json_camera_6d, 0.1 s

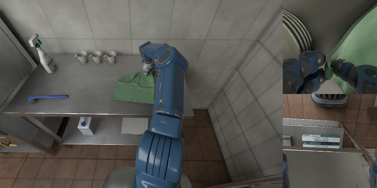R 399 386 378, 0 62 79, 2 -79 62, 115, tips 0 -72 116, 15 70 117, -15 70 117. L 58 -166 982, 13 45 88, -54 78 -31, 8, tips 0 15 114, 15 -15 116, -15 -15 116. Camera 1636, 0 -62 -79
{"right": {"position": [0.399, 0.386, 0.378], "rotation": [-1.000, -0.012, 0.009, 0.015, -0.787, 0.617], "gripper": 0.115, "thumb": [0.000, -0.072, 0.116], "index": [0.015, 0.070, 0.117], "middle": [-0.015, 0.070, 0.117]}, "left": {"position": [0.058, -0.166, 0.982], "rotation": [0.832, 0.436, -0.344, -0.539, 0.781, -0.314], "gripper": 0.008, "thumb": [0.000, 0.015, 0.114], "index": [0.015, -0.015, 0.116], "middle": [-0.015, -0.015, 0.116]}}

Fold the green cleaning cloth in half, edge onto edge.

{"right": {"position": [0.399, 0.386, 0.378], "rotation": [-1.000, -0.012, 0.009, 0.015, -0.787, 0.617], "gripper": 0.115, "thumb": [0.000, -0.072, 0.116], "index": [0.015, 0.070, 0.117], "middle": [-0.015, 0.070, 0.117]}, "left": {"position": [0.058, -0.166, 0.979], "rotation": [0.832, 0.437, -0.344, -0.540, 0.781, -0.314], "gripper": 0.007, "thumb": [0.000, 0.015, 0.114], "index": [0.015, -0.015, 0.116], "middle": [-0.015, -0.015, 0.116]}}
